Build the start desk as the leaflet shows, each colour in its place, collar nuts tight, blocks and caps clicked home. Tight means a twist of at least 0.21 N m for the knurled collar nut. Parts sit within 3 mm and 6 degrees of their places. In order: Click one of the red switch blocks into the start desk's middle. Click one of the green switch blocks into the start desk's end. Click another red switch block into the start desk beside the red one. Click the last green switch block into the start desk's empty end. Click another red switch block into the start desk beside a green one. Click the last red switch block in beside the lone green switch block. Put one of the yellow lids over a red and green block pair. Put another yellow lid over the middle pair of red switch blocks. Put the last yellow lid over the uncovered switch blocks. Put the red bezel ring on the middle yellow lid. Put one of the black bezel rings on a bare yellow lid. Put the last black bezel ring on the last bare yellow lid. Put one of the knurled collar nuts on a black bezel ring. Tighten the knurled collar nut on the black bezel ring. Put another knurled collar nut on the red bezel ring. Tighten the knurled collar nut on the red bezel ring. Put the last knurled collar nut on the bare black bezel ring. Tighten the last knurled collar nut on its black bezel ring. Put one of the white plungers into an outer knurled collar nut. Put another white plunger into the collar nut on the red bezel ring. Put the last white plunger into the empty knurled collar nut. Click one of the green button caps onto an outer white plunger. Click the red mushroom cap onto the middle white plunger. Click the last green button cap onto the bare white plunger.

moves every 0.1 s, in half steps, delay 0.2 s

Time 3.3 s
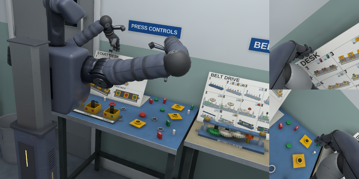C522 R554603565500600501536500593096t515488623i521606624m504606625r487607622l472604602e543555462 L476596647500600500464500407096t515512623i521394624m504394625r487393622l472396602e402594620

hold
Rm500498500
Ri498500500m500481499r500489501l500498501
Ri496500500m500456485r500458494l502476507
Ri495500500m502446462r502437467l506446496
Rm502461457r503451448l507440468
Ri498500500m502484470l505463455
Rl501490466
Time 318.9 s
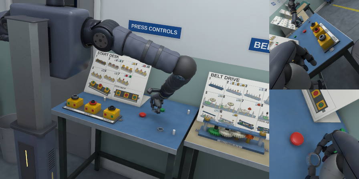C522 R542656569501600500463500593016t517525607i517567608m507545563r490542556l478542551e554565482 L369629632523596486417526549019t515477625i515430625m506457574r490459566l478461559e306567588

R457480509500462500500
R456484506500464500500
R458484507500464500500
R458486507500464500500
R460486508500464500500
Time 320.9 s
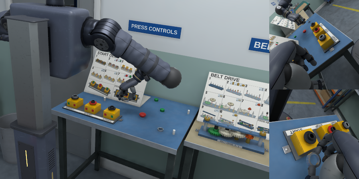C522 R500648575499600500403499476016t517525607i517567608m507545563r490542556l478542551e548586511 L369629632523596486417526549019t515477625i515430625m506457574r490459566l478461559e306567588

hold
hold
R501500498
hold
hold
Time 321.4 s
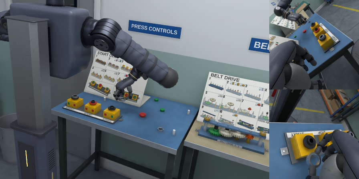C522 R496647576499600500407499464016t516525607i517567608m507545563r490543556l478542551e545588516 L369629632523596486417526549019t515477625i515430625m506457574r490459566l478461559e306567588

R484500500500484500500
R468500501500468500500
R463500505500464500500
R465500506500464500500
R464500504500462500500
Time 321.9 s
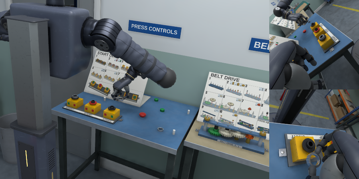C522 R492647576499600500414499450016t516525607i517567608m507545563r490543556l478542551e544589520 L370629632523596486417526549019t515477625i515430625m506457574r490459566l478461559e306567588

R464500504501462498500
R461502504501464498500
R461502504500464500500e475504548
R463502505500462500500
R463500505500464500500
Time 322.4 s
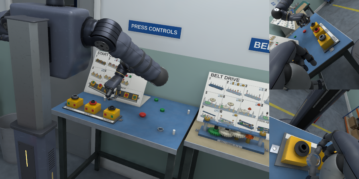C522 R482648577500600500436500423016t516525607i517567608m507545563r490543556l478542551e537593532 L369629632523596486417526549019t515477625i515430625m506457574r490459566l478461559e306567588

R462500503500464500500e471500546
R464500504501464498500e475486550
R461502504501464498500e474480554
R461502504500462500500e471478555
R462502503500462500500e470478552
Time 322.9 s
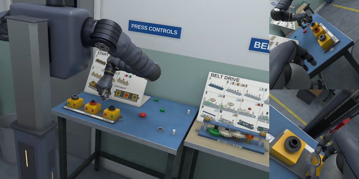C522 R472648579500600501467501406016t516525607i517567608m507545563r490543556l478542551e529592545 L369629632523596486417526549019t515477625i515430625m506457574r490459566l478461559e306567588

R464500504500464500500e468476551
R462500503500464500500
R462502503500464500500e460480545
R465504502500464500500e459474546
R469506504502464501500
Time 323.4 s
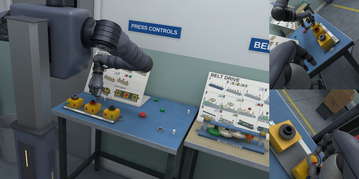C522 R461649579500600501502501400016t516525607i517567608m507545563r490543556l478542551e520587559 L369629632523596486417526549019t515477625i515430625m506457574r490459566l478461559e306567588

R474512502502468501500
R482514500500476500500
R491514500500484500500
R496512500500492500500
R498508499
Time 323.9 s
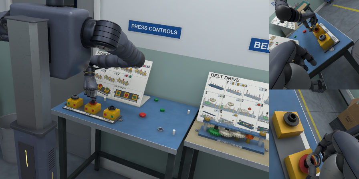C522 R454652580500600501531501405016t516525607i517567608m507545563r490543556l478542551e510584568 L369629632523596486417526549019t515477625i515430625m506457574r490459566l478461559e306567588

hold
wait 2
R500502500
R500504500
R500506500
R498506499
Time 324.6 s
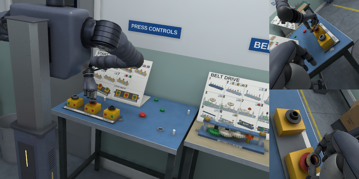C522 R454653580500600501533501405016t516525607i517567608m507545563r490543556l478542551e509585568 L369629632523596486417526549019t515477625i515430625m506457574r490459566l478461559e306567588

R498506499
R500506500
R501506498t502509496
R500506500
R500504500
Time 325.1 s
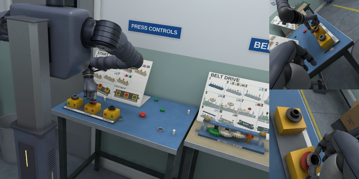C522 R454655580500600501533501405016t516525607i517567608m507545563r490543556l478542551e508585568 L369629632523596486417526549019t515477625i515430625m506457574r490459566l478461559e306567588

R500504500
hold
hold
R500504500500510500500
R500504500500522500500
R500504500500534500500
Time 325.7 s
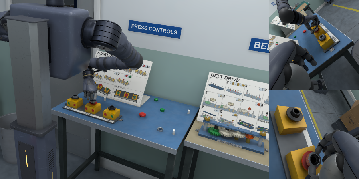C522 R453656580500600501533501406016t517525606i517567608m507545563r490543556l478542551e508586568 L369629632523596486417526549019t515477625i515430625m506457574r490459566l478461559e306567588

R500504500500544500500
R500504500500548500500
R500504500500548500500e524506481
R500504500500548500500
R501504498500548500500
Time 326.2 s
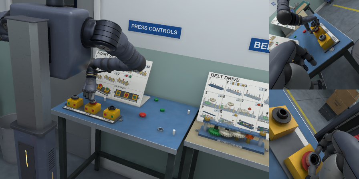C522 R453656580500600501501501400016t517525606i517567608m507545563r490543556l478542551e512588564 L369629632523596486417526549019t515477625i515430625m506457574r490459566l478461559e306567588

R500504500500548500500
R500504500500548500500
R500504500500548500500
R500504500500548500500
R500504500500548500500
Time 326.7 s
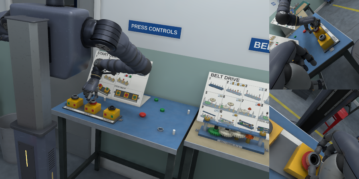C522 R454656581501600501457502410016t517525606i517567608m507545563r490543556l478542551e519590557 L369629632523596486417526549019t515477625i515430625m506457574r490459566l478461559e306567588

R501504498500548500500
R501504498500550500500e529504466
R500504500499550502500
R500504500499548502500
R500504500500548500500
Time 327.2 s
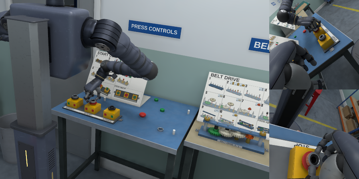C522 R454656581502600500422502438016t517525606i517567608m507545563r490543556l478542551e527592548 L369629632523596486417526549019t515477625i515430625m506457574r490459566l478461559e306567588

R500504500500548500500
R500504500500548500500t500509497
R500502500500548500500
R500502500500548500500
R500502500500548500500
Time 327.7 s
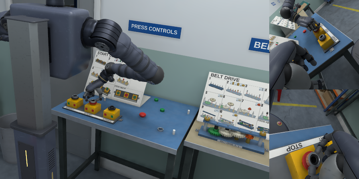C522 R454656581502600499403501478016t517525606i517567608m507545563r490543556l478542551e533593538 L369629632523596486417526549019t515477625i515430625m506457574r490459566l478461559e306567588

R500502500500548500500
R499504502502548501500
R501504503502548501500
R500504500500548500500
R500504500500550500500
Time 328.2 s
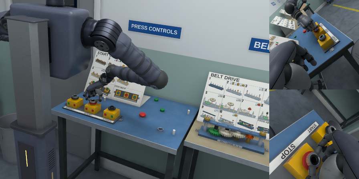C522 R454656581501600499403502522016t517525607i517567608m507545563r490543556l478542551e537596528 L369629632523596486417526549019t515477625i515430625m506457574r490459566l478461559e306567588

R500504500500550500500
R500504500500548500500
R502504501500548500500
R501502503500548500500
R500504500500548500500
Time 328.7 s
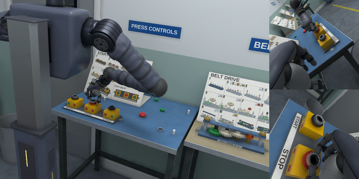C522 R454656581501600499422501563016t516525607i517567608m507545563r490543556l478542551e535601517 L369629632523596486417526549019t515477625i515430625m506457574r490459566l478461559e306567588

R500504500500548500500
R500504500500548500500
R500504500500548500500
R500504500500550500500e456532477
R500504500501550498500
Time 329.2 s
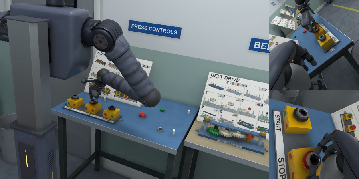C522 R455656580500600498457501590016t516525607i517567608m507545563r490543556l478542551e526610507 L369629632523596486417526549019t515477625i515430625m506457574r490459566l478461559e306567588

R500504500501548498500
R500502500500548500500
R500504500500548500500
R500504500500548500500
R500504500500548500500
